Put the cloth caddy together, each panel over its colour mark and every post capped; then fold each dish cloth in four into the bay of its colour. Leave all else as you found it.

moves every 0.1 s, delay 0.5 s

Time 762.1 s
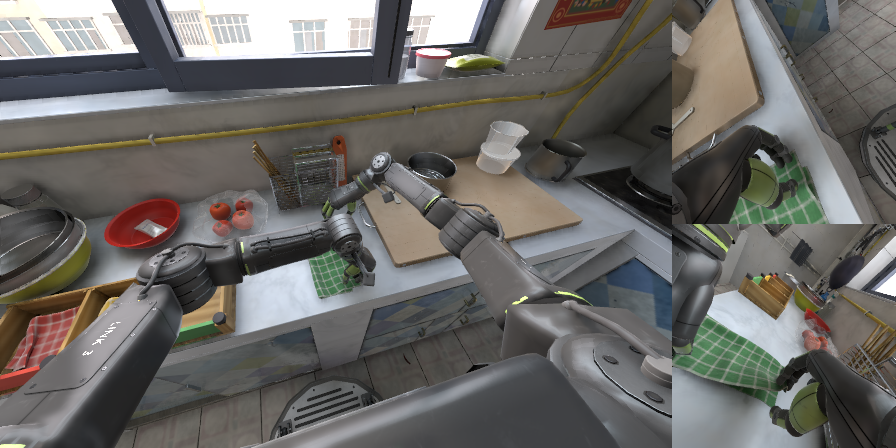C548 R500638370485599496404484477029t514525624i524569625m506569625r490540566l479539559e564588316 L509647323467594491415466459022t515472625i523435625m506434626r490460566l478461559e435585288 E485548

R501506504502500493500 L494500496499503500500
R500506505502500493500 L495500496499503500500
R500506504502500493500m500501500 L496500495499503499500
R500505504503500494500i499499500 L496500495499503499500
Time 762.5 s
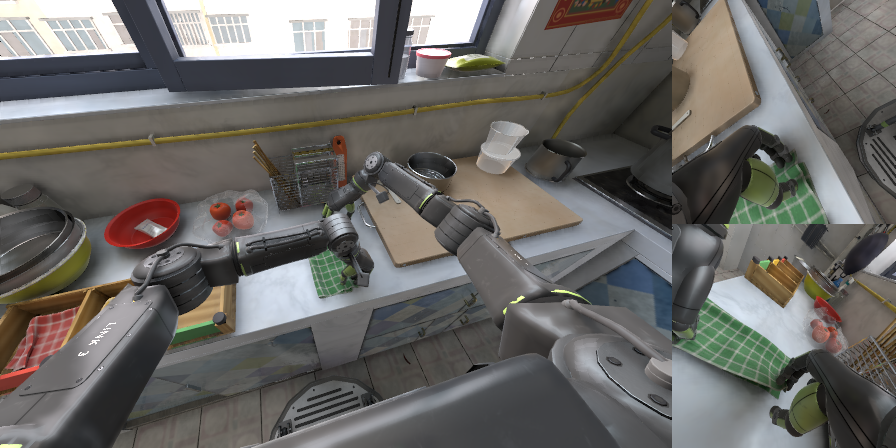C548 R501641371497600499403497476029t514525624i524569625m506569625r490540566l479539559e561587317 L508647322467594491414466463023t515472625i524434625m506434626r490460566l478461559e434585288 E485548

R500504502502500496500 L496500496499503500500
R500502501501500497500i499498500
hold
hold
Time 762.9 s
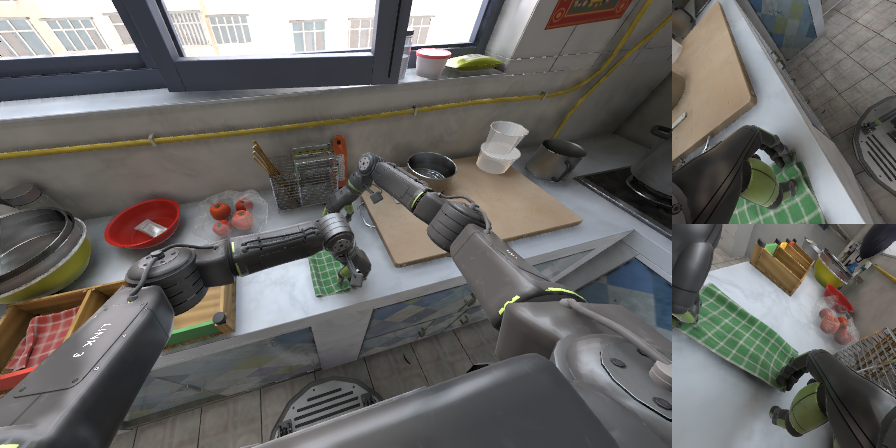C548 R502645374508600501403508476030t514525624i524570625m506568625r490540566l479539559e556585318 L506647321467594491412466467023t515472625i524434626m506434626r490460566l478461559e432585287 E485548

Ri499497500 Li500499501
L499500497
Ri498497499 Li500499500
hold
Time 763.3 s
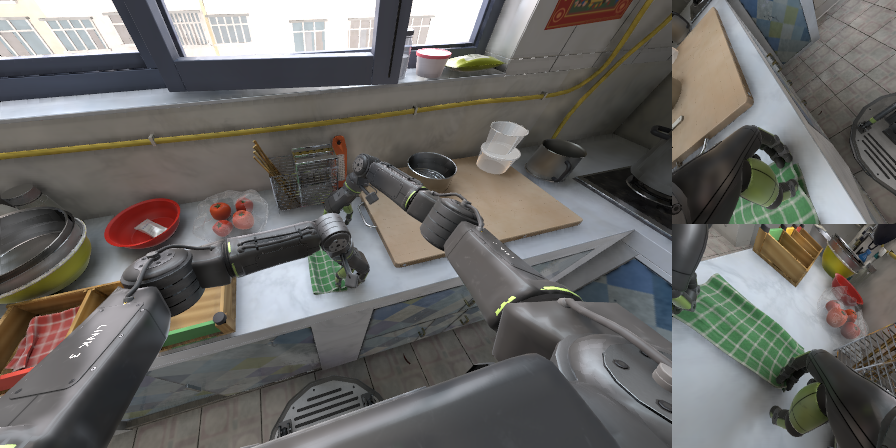C548 R502647375514599503404514476030t514525624i524570626m506569625r490540566l479539559e554585318 L505647320467594491411466470023t515472625i524434626m506434626r490460566l478461559e431585287 E485548

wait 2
Rm501501501
R499498499501500500500
R499498500
R499498502502501501500i499498500
R498498504503501501500
R498498504503500501500
R498497504503500501500
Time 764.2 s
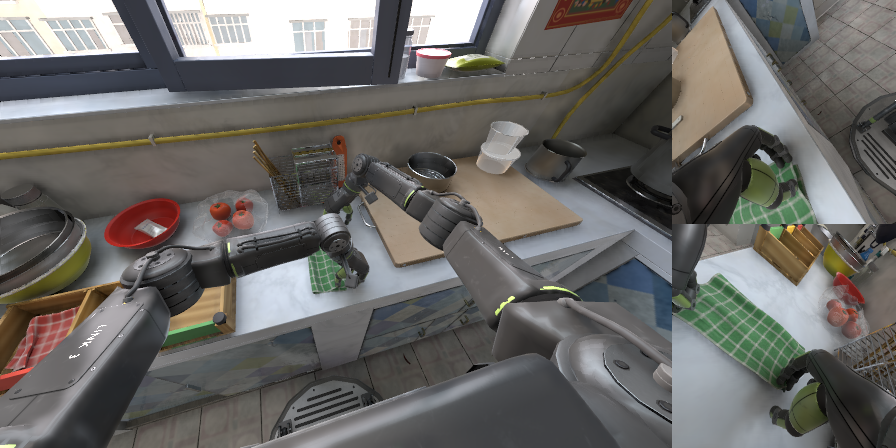C548 R502647375514599503404514476029t514525624i523569625m506569625r490540566l479539559e554585318 L505647320467594491411466470022t515472625i523434625m506434626r490460566l478461559e431585287 E485548

R498496504503500501500m500501499 L499500499i501499500m500499500
R499496504503500500500i500499499
R499497504503500500500
R498497503503500501500i501500500 L499500499
